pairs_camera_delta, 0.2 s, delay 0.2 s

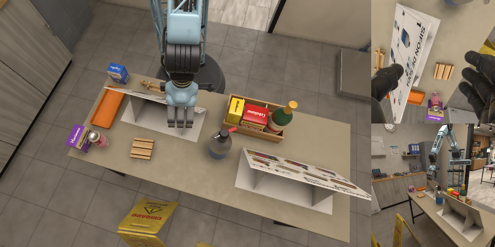R -17 -57 763, -4 39 92, -2 92 -39, 99, tips 0 -62 176, 30 60 178, 0 60 178, -30 60 178. Camera 1003, -4 -38 -92

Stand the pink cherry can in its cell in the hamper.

position x=-133 y=+12 z=+4 rotation rx=-0.5 ry=-2.7 rz=-3.4 thumb thumb_x=+0 thumb_y=-1 thumb_z=+0 index index_x=+0 index_y=+0 index_z=+0 middle middle_x=+0 middle_y=+0 middle_z=+0 ring ring_x=+0 ring_y=+0 ring_z=+0
